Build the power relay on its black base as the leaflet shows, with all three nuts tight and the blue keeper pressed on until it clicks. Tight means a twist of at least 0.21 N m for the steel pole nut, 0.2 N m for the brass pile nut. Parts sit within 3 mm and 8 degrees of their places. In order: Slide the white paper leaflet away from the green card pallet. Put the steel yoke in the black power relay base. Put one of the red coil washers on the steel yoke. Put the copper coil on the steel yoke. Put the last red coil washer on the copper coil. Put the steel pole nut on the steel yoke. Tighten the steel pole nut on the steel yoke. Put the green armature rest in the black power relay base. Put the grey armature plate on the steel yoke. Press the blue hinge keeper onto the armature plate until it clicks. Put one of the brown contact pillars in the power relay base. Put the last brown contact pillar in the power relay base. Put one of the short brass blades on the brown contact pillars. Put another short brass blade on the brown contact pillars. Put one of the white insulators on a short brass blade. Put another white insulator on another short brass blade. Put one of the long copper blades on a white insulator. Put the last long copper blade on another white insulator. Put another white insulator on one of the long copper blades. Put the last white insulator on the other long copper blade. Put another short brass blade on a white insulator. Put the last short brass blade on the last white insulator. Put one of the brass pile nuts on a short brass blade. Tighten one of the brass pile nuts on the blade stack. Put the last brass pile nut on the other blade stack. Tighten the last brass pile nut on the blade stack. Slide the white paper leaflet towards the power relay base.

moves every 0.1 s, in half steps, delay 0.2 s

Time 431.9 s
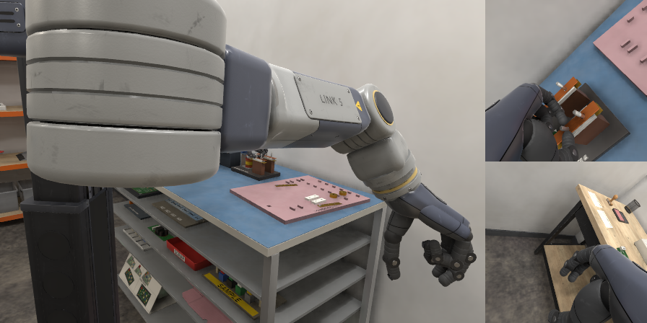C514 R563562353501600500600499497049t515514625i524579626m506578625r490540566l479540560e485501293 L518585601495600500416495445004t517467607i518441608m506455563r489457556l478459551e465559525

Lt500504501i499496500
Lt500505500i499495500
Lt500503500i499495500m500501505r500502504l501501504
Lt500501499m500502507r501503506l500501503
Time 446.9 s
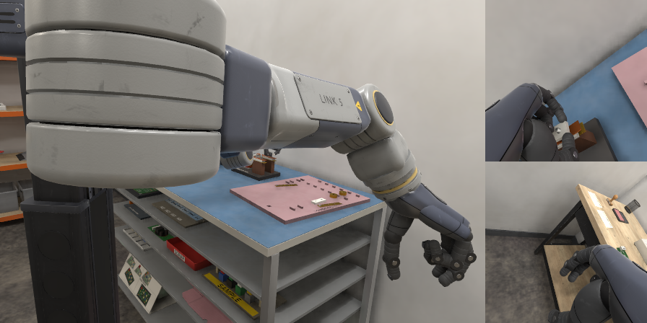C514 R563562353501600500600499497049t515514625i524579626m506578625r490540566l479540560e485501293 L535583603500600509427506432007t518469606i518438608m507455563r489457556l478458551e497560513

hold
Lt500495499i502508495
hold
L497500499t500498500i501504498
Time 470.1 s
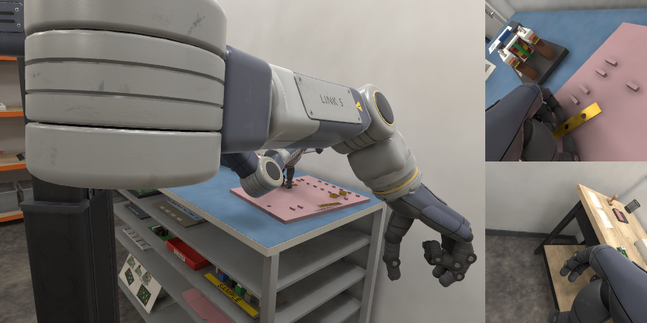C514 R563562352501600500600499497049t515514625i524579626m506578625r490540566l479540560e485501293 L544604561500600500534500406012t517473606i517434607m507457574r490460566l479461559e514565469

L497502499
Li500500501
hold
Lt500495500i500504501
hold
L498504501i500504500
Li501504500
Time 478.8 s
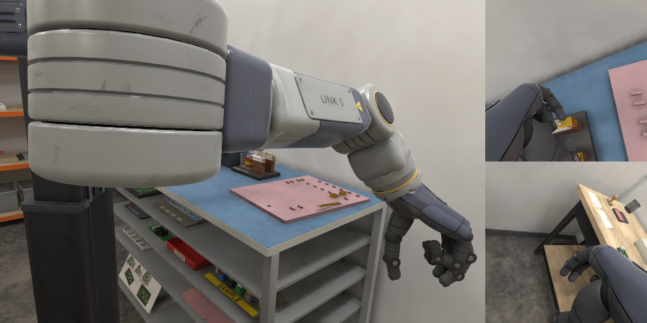C514 R563562353500600499600500497049t515514625i524579626m506578625r490540566l479540560e485501293 L538573589496599485451485414012t517473607i518434608m506457574r490459565l479462559e519548502

L542518394506460501500
L546516392506458501500
L549516390506458501500l501500500
L548516393506458501500
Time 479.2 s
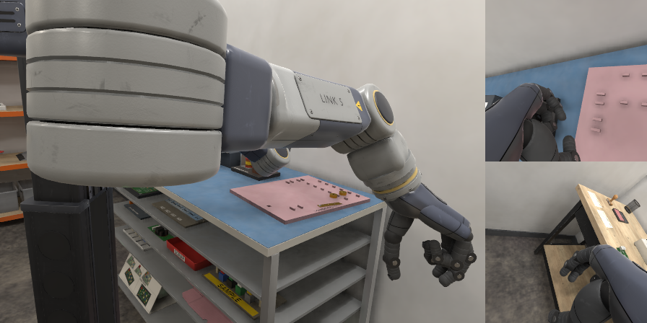C514 R563562352501600499600499497049t515514625i524579626m506578625r490540566l479540560e485501293 L548577565500599489478489403012t517473607i518434608m506457574r490460566l478461560e520558477

L548516396506458501500
L546518397505460504500
L545518395505462504500
L543518396504464502500
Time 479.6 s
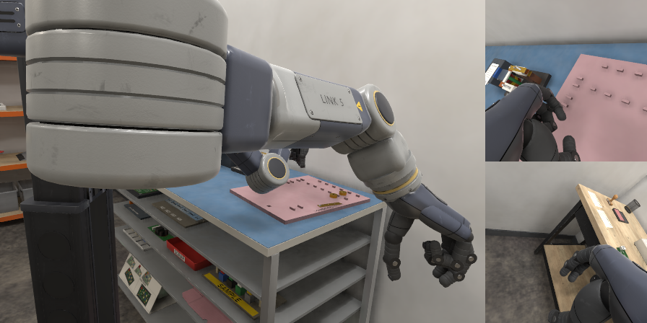C514 R563562352501600500600499497049t515514625i524579626m506578625r490540566l479540560e485501293 L559580542503600495510494401012t517473607i518434608m506457574r490460566l479461560e517562461

L541520400502466503500e506482455
L536524413502472503500e510480464
L531528428502478503500
L519530453501486502500
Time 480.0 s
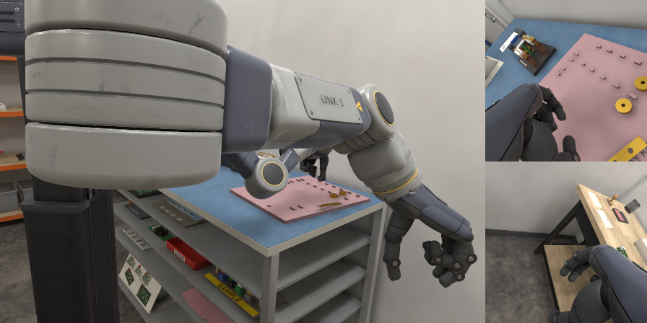C514 R563562352501600500600499497049t515514625i524579626m506578625r490540566l479540560e485501293 L568585519501600499536499407012t517473607i518434608m506457574r490460566l479461560e517560451

L509530477500492500500
L502520492
L499506498497498499500
hold
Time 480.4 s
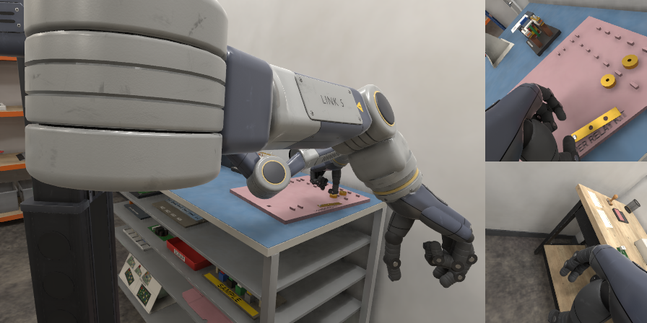C514 R563562352501600500600499497049t515514625i524579626m506578625r490540566l479540560e485501293 L572591510500600501546501411012t517473607i518434608m506457574r490460566l479461560e517560449

L499498503500500500500
hold
L499502503
L505516511
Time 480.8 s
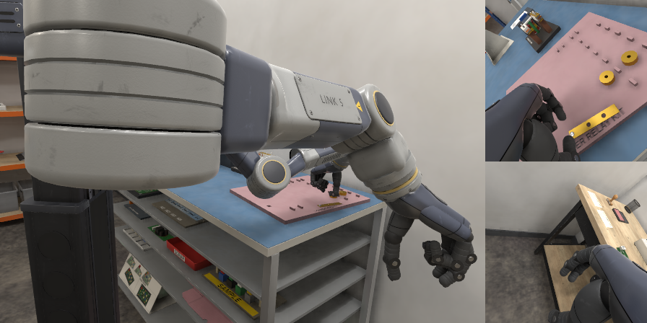C514 R563562352501600500600499497049t515514625i524579626m506578625r490540566l479540560e485501293 L572591510500600500546500411012t517473607i518434608m506457574r490460566l479461560e517559449

L511530519
L512540521
L510544515
L502538511
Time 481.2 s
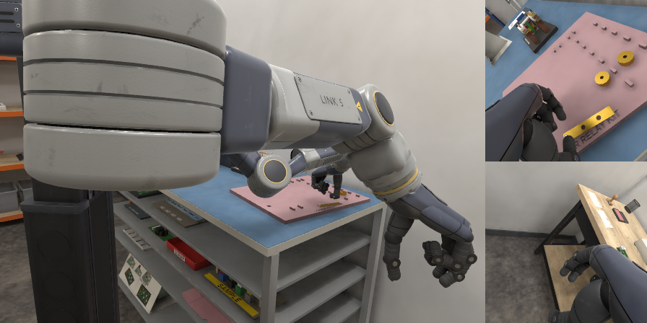C514 R563562352501600500600499497049t515514625i524579626m506578625r490540566l479540560e485501293 L574596513500600500546500411012t517473607i518434608m506457574r490460566l479461560e518559452

L499528506
L497516502
hold
Li499500500
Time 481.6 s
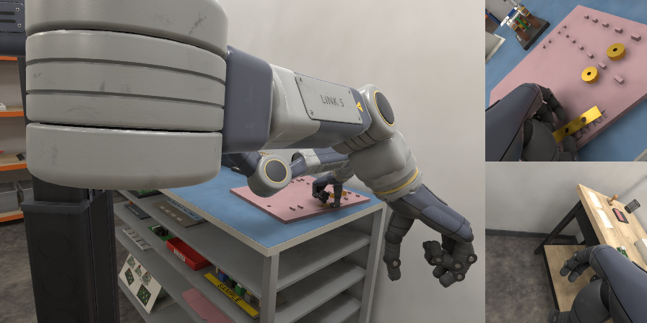C514 R563562352501600500600499497049t515514625i524579626m506578625r490540566l479540560e485501293 L575603515500600500546500411012t517472607i518434607m506457574r490460566l479461560e518560454

hold
Lt501496500i500504501
Lt500495500
Li500504501
L498502501t500497500i500505500
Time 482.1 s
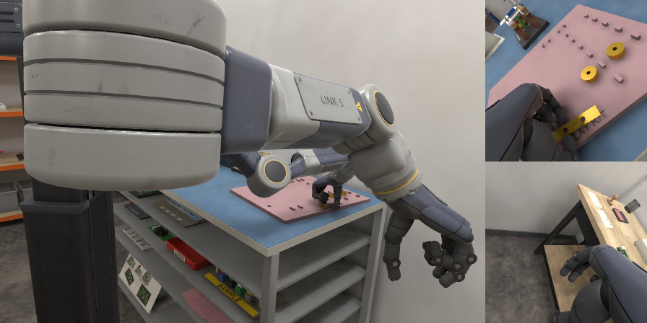C514 R563562352501600500600499497049t515514625i524579626m506578625r490540566l479540560e485501293 L575604515500600500546500411008t517470606i518437607m506457574r490460566l479461560e518560454

hold
L499502498500502500500t500499500i500505500
Lt500501500i500501500
Lt501499498i501503498m500500499r500499498l500500499
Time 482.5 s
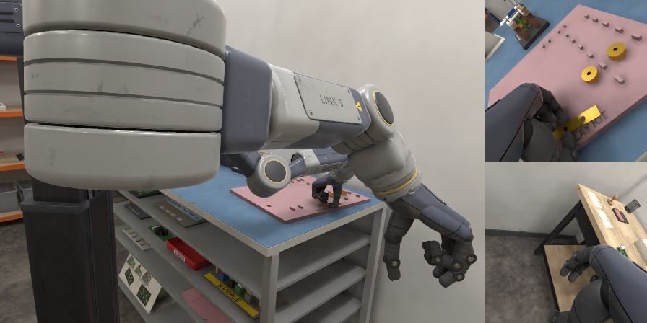C514 R563562352501600500600499497049t515514625i524579626m506578625r490540566l479540560e485501293 L575603515500600501546501411004t517467606i518440608m506457574r490460566l479461560e517560454

Lt501498498m500500497l500500498
Lt501496499i501504499r500500497l500500497
L498502501m500500497r500500497
Lm500500498l500499498
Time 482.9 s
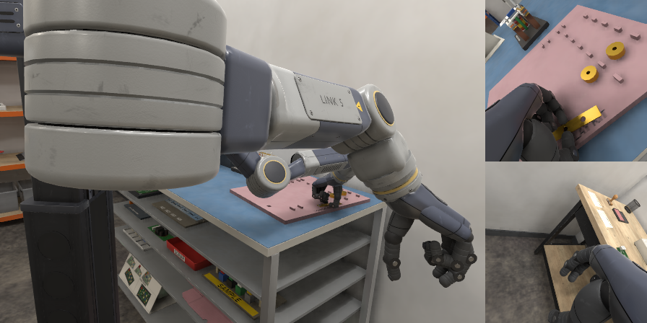C514 R563562352501600500600499497049t515514625i524579626m506578625r490540566l479540560e485501293 L575604514500600501545501411003t518467605i519440607m506457571r490459564l479461558e517561453

hold
Lm500500499r500499499
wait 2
L497480502
L496456505500504500500
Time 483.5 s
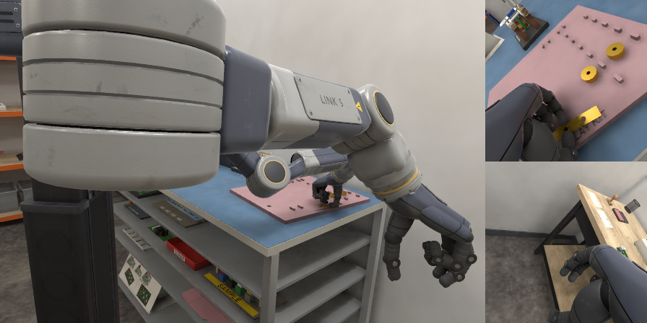C514 R563562352501600500600499497049t515514625i524579626m506578625r490540566l479540560e485501293 L575603514500600501545501411003t518467606i519441608m506457569r490459561l478460556e517560453

L487438516500512500500
L475432531499520498500t500495498i500505498m500500499l501500499
L463442549499526498500
L456454563500528500500t501493497i501506498m500499498r500500498l501500498
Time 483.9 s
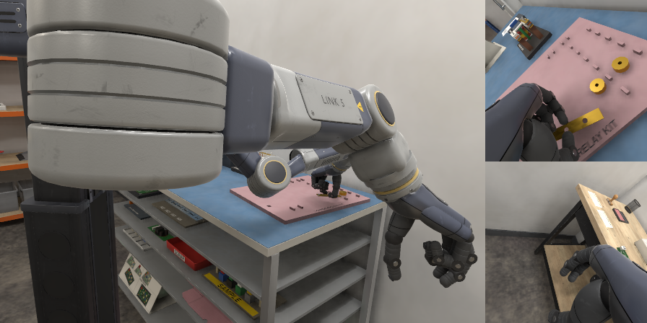C514 R563562352500600500600499497049t515514625i524579626m506578625r490540566l479540560e485501293 L573592518501600500537500407003t518467607i519441608m506457569r490459561l478460556e517561453

L451466574501530497500t501492496i501507497m500499498r500499498
L446474577501532497500
L446478577499534498500t501490495i501508496m500500498r500499498l500499498
L448480576499536498500e496508529
